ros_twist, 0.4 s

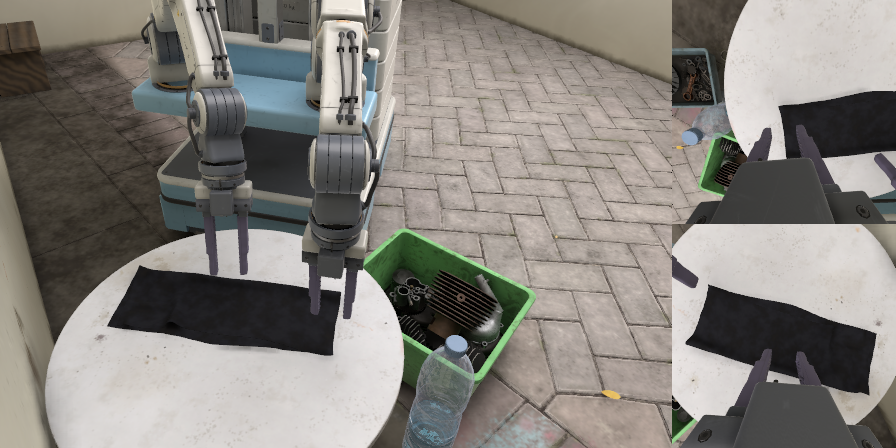R 773 120 391, 32 9 -94, 27 -96 0, 35. L 828 301 403, 1 0 -100, 6 -100 0, 36. Camera 1322 392 960, -77 -14 -62, -21 98 4

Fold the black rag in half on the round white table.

right_twist: {linear: {x: -0.040, y: 0.207, z: -0.039}, angular: {x: 0.06, y: -0.21, z: 0.14}}
right_gripper: {position: 0.035}
left_twist: {linear: {x: 0.014, y: -0.018, z: -0.056}, angular: {x: 0.00, y: -0.10, z: -0.09}}
left_gripper: {position: 0.036}
